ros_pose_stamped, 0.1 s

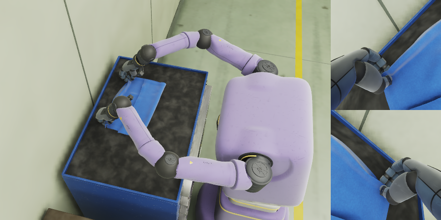R 710 -148 13, -3 0 -100, 100 -9 -3, 2, tips 18 36 101, 26 53 104, 7 53 104. L 724 113 14, -4 0 -100, -99 10 4, 2, tips 18 -36 102, 26 -53 105, 7 -53 105. Camera 299 835 1160, 14 -59 -80, -97 -24 0
right_pose: {position: {x: 0.7100, y: -0.1482, z: 0.0130}, orientation: {x: -0.740, y: -0.673, z: 0.011, w: 0.011}}
right_gripper: {position: 0.0023}
right_thumb: {thumb_x: 0.0177, thumb_y: 0.0355, thumb_z: 0.1014}
right_index: {index_x: 0.0263, index_y: 0.0534, index_z: 0.1040}
right_middle: {middle_x: 0.0072, middle_y: 0.0534, middle_z: 0.1040}
left_pose: {position: {x: 0.7238, y: 0.1131, z: 0.0137}, orientation: {x: 0.671, y: -0.741, z: -0.012, w: 0.015}}
left_gripper: {position: 0.0021}
left_thumb: {thumb_x: 0.0178, thumb_y: -0.0357, thumb_z: 0.1021}
left_index: {index_x: 0.0263, index_y: -0.0534, index_z: 0.1046}
left_middle: {middle_x: 0.0072, middle_y: -0.0534, middle_z: 0.1046}

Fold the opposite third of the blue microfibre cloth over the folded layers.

right_pose: {position: {x: 0.7083, y: -0.1485, z: 0.0098}, orientation: {x: -0.740, y: -0.672, z: 0.014, w: 0.013}}
right_gripper: {position: 0.0003}
right_thumb: {thumb_x: 0.0183, thumb_y: 0.0402, thumb_z: 0.1010}
right_index: {index_x: 0.0263, index_y: 0.0462, index_z: 0.1026}
right_middle: {middle_x: 0.0072, middle_y: 0.0523, middle_z: 0.1050}
left_pose: {position: {x: 0.7217, y: 0.1138, z: 0.0093}, orientation: {x: 0.672, y: -0.741, z: -0.015, w: 0.017}}
left_gripper: {position: 0.0000}
left_thumb: {thumb_x: 0.0188, thumb_y: -0.0422, thumb_z: 0.1001}
left_index: {index_x: 0.0263, index_y: -0.0459, index_z: 0.1024}
left_middle: {middle_x: 0.0072, middle_y: -0.0509, middle_z: 0.1044}
